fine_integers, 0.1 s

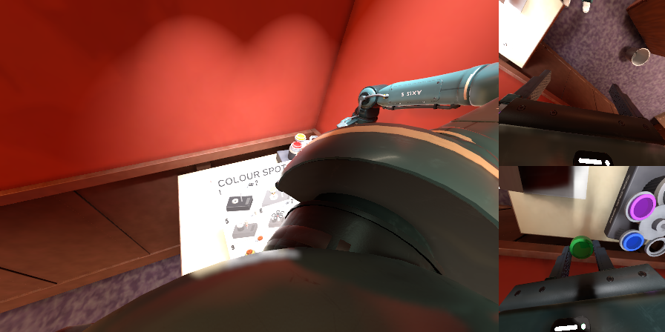R 111 -659 185, -3 0 -100, 97 -22 -3, 40. L 435 165 490, 0 0 -100, 0 100 0, 110. Base. Head -50 44. Camera 82 -63 583, 46 -55 -70, -77 -64 0
11095,-65929,18481,-24454,-19473,351,4047,43462,16547,48954,-8,31413,-4,11000,0,0,0,-8720,7715

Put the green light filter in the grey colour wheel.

15511,-68723,18932,-24942,-18972,354,3103,43452,16527,48990,-3,31416,-1,11000,-2,13,-1,-8716,7715
